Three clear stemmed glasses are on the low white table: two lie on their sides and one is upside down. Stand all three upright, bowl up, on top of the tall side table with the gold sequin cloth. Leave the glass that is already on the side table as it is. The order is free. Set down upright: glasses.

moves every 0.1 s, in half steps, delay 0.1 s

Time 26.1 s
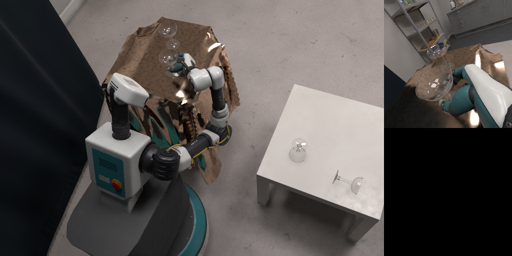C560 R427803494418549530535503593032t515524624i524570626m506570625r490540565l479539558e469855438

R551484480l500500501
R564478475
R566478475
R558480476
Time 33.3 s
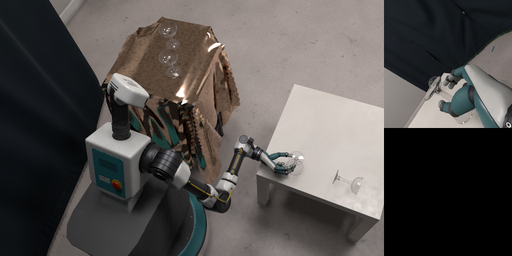C560 R548899419600499508508500400032t515524624i524570626m506571625r490540566l479539559e463883372

R518498500t500507498i500495499m500495499r500500499l500500499
Rt500498500i500502500m500500501r500500501l500500501
Ri500502500
Rt500501501i500496500m500496500
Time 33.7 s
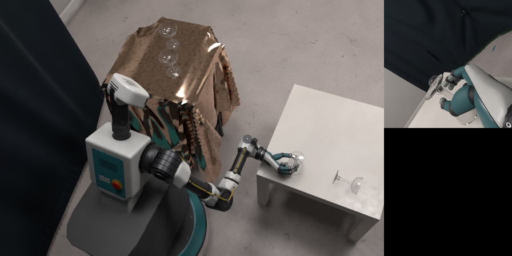C560 R551900419600500508508500400028t515526624i524569625m506569625r490540566l478539559e464882373

Ri500496500m500495500
Ri500495500m500495500
Rt500504500i500496500m500495500
Rt500504500i500496500m500495500
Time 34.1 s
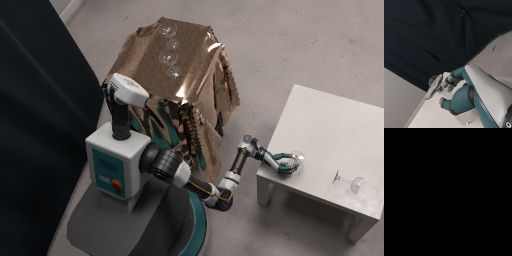C560 R551900419600500508508500400019t516529624i524564625m506563625r490540566l478539560e464882373

Ri500495500m500495500
Rt499504500i500495500m500495500
Rt499499500i500495500m501500500
R498494501i500497500
